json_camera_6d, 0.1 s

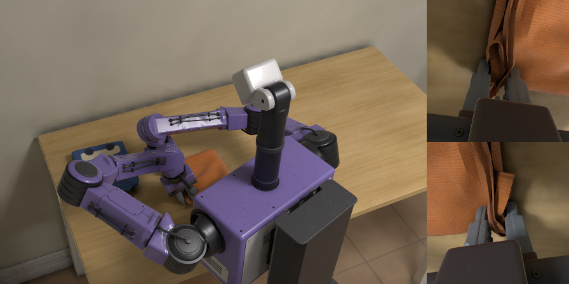R -146 89 1967, 17 63 76, -87 45 -18, 20. L -85 173 1884, 20 60 77, 86 -48 15, 20. Base. Camera 1466, 3 -71 -70
{"right": {"position": [-0.146, 0.089, 1.967], "rotation": [0.459, 0.633, -0.624, -0.872, 0.454, -0.181], "gripper": 0.020}, "left": {"position": [-0.085, 0.173, 1.884], "rotation": [-0.463, -0.635, 0.619, 0.863, -0.483, 0.150], "gripper": 0.020}, "base": [0.000, 0.000, 0.000]}

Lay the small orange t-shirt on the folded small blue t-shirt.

{"right": {"position": [-0.143, 0.089, 1.970], "rotation": [0.459, 0.633, -0.624, -0.861, 0.490, -0.136], "gripper": 0.015}, "left": {"position": [-0.082, 0.173, 1.886], "rotation": [-0.463, -0.632, 0.622, 0.855, -0.503, 0.127], "gripper": 0.015}, "base": [0.000, 0.000, 0.000]}
